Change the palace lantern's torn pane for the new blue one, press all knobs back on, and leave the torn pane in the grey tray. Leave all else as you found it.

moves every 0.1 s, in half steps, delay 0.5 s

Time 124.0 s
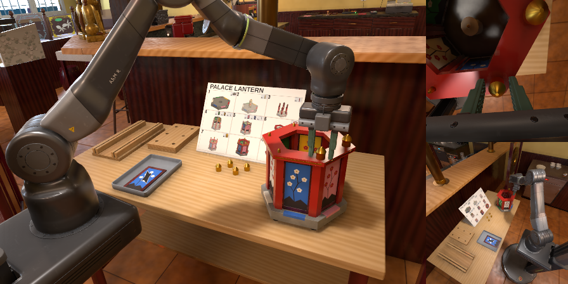C526 R562597415500600500589500455044e480493412

R493434510
R486430522
R475452546
R464486571
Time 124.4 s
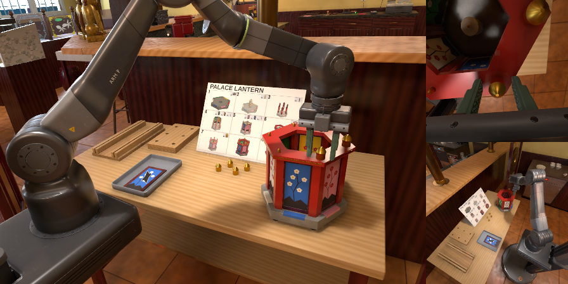C526 R561596415500600500589500455044e480492412

R456510588
R452518594
R452518594
R452518594
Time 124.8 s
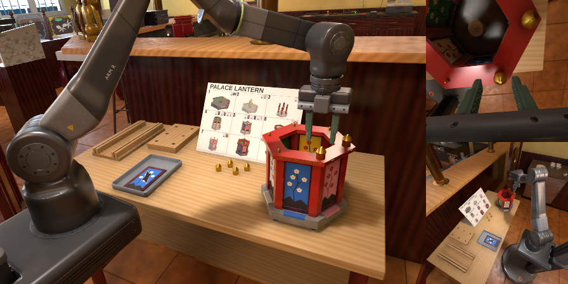C526 R560585417500600500589500455044e475488412

R452518594
R450520595
R451522592
R451528592
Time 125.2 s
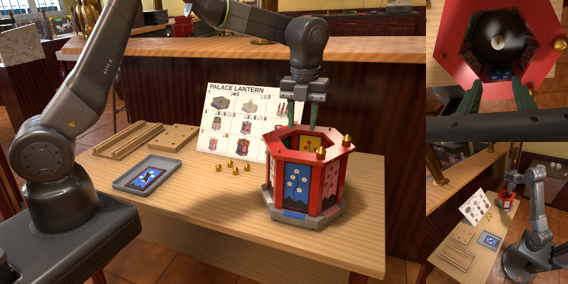C526 R551585437500600500589500455044e468485422

R452536589
R455544586
R459556580
R461566574
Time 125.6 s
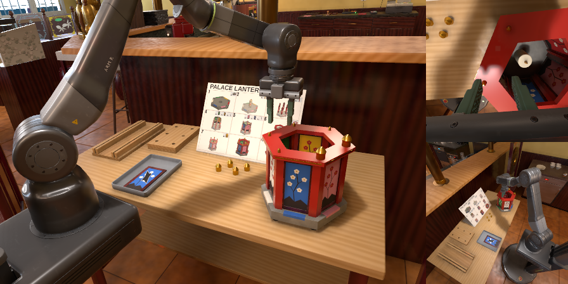C526 R541590458500600500589500455044e464486431

R466576566
R471582557
R478590543
R482594532
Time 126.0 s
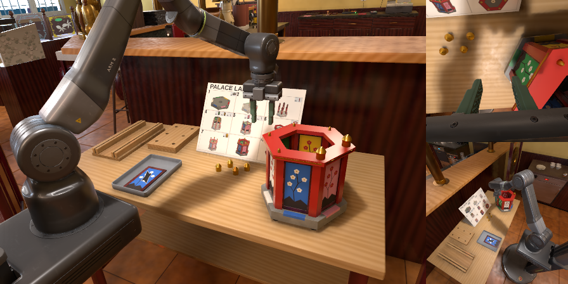C526 R532597475500600500589500455044e462489439

R486598522
R489598516
R494580507
R497554503
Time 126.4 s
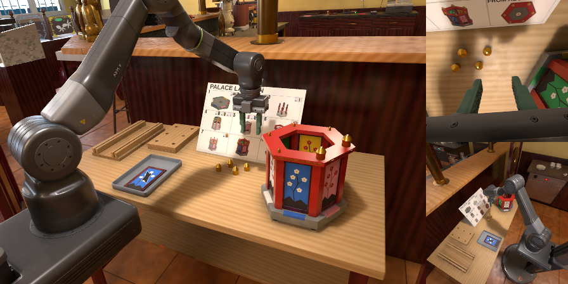C526 R525614489500600500589500455044e463498451

R498524501
hold
R499498498
hold
